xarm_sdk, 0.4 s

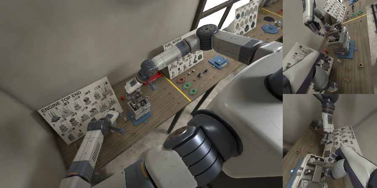R 478 132 228, 0 -1 -100, 24 97 -1, 13, tips 15 27 125, 15 67 125, 6 44 74, -10 40 66, -21 39 60. L 417 297 169, 0 0 -100, -67 74 0, 81, tips 15 2 124, 24 -95 125, 6 -95 125, -10 -40 66, -22 -39 59. Base. Camera 88 344 950, 44 -31 -84, -58 -82 0
right.set_servo_cartesian([478.3, 131.9, 228.1, -179.4, 0.3, 166.1])
right.set_gripper_position(114)
right.move_thumb(15.0, 27.3, 124.6)
right.move_index(15.2, 66.7, 125.3)
right.move_middle(6.5, 43.5, 74.2)
right.move_ring(-9.7, 40.2, 66.3)
right.move_little(-20.9, 39.4, 59.8)
left.set_servo_cartesian([417.5, 296.5, 169.4, 179.8, 0.2, -137.9])
left.set_gripper_position(721)
left.move_thumb(15.0, 1.6, 124.4)
left.move_index(23.5, -94.8, 125.4)
left.move_middle(6.1, -94.9, 125.4)
left.move_ring(-10.3, -40.3, 65.9)
left.move_little(-21.6, -39.2, 59.3)
base.move(0.0, 0.0, 0.0)

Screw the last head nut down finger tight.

right.set_servo_cartesian([479.0, 133.9, 229.4, -179.6, 0.3, 199.4])
right.set_gripper_position(117)
right.move_thumb(14.4, 26.8, 124.6)
right.move_index(15.1, 66.6, 125.3)
right.move_middle(6.0, 43.6, 74.7)
right.move_ring(-9.7, 40.4, 66.5)
right.move_little(-20.7, 39.4, 59.8)
left.set_servo_cartesian([417.2, 296.7, 169.4, 179.8, 0.2, -137.9])
left.set_gripper_position(722)
left.move_thumb(15.1, 1.9, 124.7)
left.move_middle(6.1, -94.7, 125.3)
left.move_ring(-10.4, -40.3, 65.4)
left.move_little(-20.7, -38.6, 59.5)
